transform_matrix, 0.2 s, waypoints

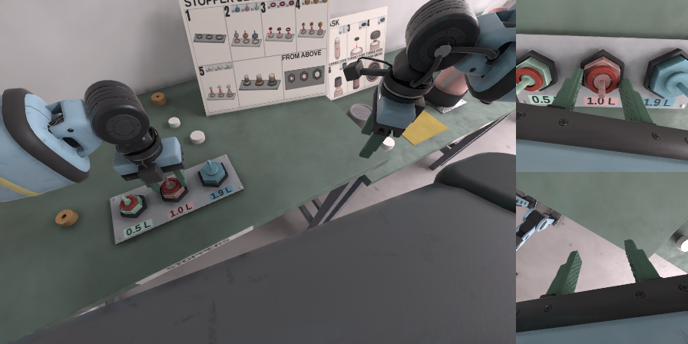R 377 -349 119, 0 0 -100, 78 -63 0, 60. L 466 88 43, 0 0 -100, -8 -100 0, 51. Base. Camera 176 -24 457, 51 -18 -84, -34 -94 0
right matrix: 0.628 0.778 -0.001 0.377 0.778 -0.628 0.004 -0.349 0.003 -0.003 -1.000 0.119; gripper: 0.060
left matrix: 0.997 -0.081 -0.002 0.466 -0.081 -0.997 -0.001 0.088 -0.002 0.001 -1.000 0.043; gripper: 0.051
base: 0.000 0.000 0.000

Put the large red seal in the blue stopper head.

left matrix: 0.997 -0.081 -0.002 0.466 -0.081 -0.997 -0.002 0.088 -0.002 0.002 -1.000 0.052
